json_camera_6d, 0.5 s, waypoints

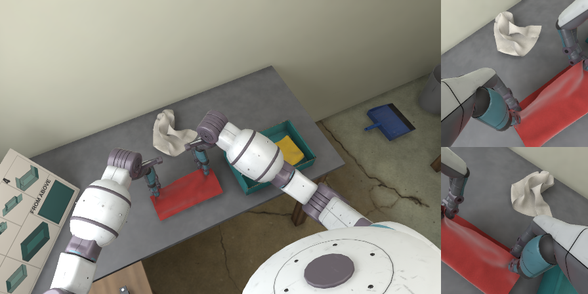R -60 85 1359, 16 85 50, -45 -38 80, 0, tips 20 48 153, 30 63 155, 6 62 155. L -237 159 1320, 29 79 54, 23 49 -84, 0, tips 20 -49 154, 30 -65 156, 6 -63 153. Base. Camera 2007, -4 -52 -85
{"right": {"position": [-0.060, 0.085, 1.359], "rotation": [-0.875, 0.359, -0.323, -0.455, -0.385, 0.803], "gripper": 0.000, "thumb": [0.020, 0.048, 0.153], "index": [0.030, 0.063, 0.155], "middle": [0.006, 0.062, 0.155]}, "left": {"position": [-0.237, 0.159, 1.320], "rotation": [0.930, -0.365, 0.044, 0.231, 0.487, -0.842], "gripper": 0.000, "thumb": [0.020, -0.049, 0.154], "index": [0.030, -0.065, 0.156], "middle": [0.006, -0.063, 0.153]}, "base": [0.000, 0.000, 0.000]}

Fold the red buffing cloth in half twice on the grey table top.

{"right": {"position": [-0.061, 0.087, 1.364], "rotation": [-0.872, 0.364, -0.327, -0.457, -0.367, 0.810], "gripper": 0.000, "thumb": [0.022, 0.059, 0.150], "index": [0.029, 0.055, 0.152], "middle": [0.006, 0.058, 0.154]}, "left": {"position": [-0.237, 0.162, 1.324], "rotation": [0.925, -0.376, 0.046, 0.232, 0.464, -0.855], "gripper": 0.000, "thumb": [0.022, -0.061, 0.150], "index": [0.029, -0.055, 0.152], "middle": [0.006, -0.062, 0.153]}, "base": [0.000, 0.000, 0.000]}
